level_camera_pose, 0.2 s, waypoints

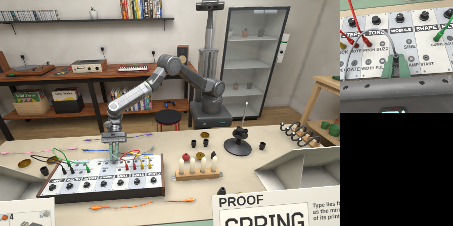R -274 585 618, 5 69 -72, -100 -1 -7, 10. Base. Camera 668, -1 49 87, 100 2 0
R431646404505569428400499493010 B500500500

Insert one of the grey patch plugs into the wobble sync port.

R432649404505569428400500493000
